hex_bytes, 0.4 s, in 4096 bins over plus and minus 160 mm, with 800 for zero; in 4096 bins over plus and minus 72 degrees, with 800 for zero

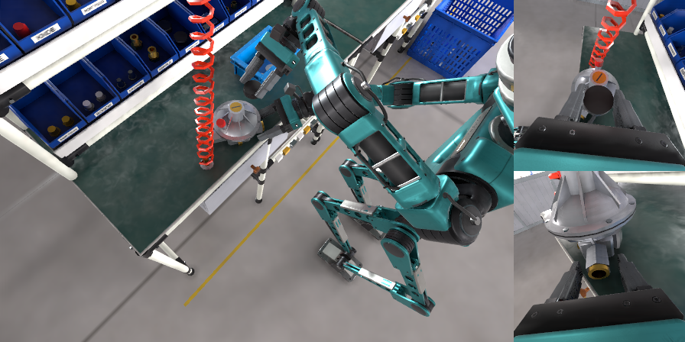R 34 742 474, -88 39 -26, -29 1 96, 62. L 12 581 495, -60 62 -51, -65 0 76, 49. Camera 944, 3 91 40, 100 -4 0

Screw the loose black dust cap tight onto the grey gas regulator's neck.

8007FE804800800800C4080080080080080080096A
